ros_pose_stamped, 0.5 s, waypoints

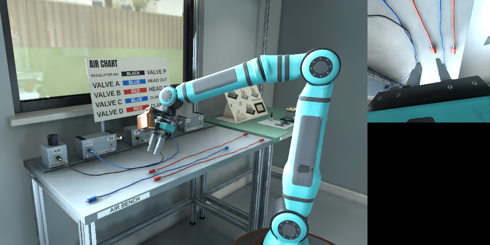R 529 283 86, 6 40 -91, -99 15 -1, 36. Camera -278 1014 483, 64 -73 -25, -75 -66 1
pose: {position: {x: 0.5291, y: 0.2833, z: 0.0862}, orientation: {x: -0.639, y: 0.741, z: 0.133, w: 0.158}}
gripper: {position: 0.0364}

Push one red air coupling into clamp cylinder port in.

pose: {position: {x: 0.5142, y: 0.2971, z: 0.0614}, orientation: {x: -0.680, y: 0.703, z: 0.144, w: 0.149}}
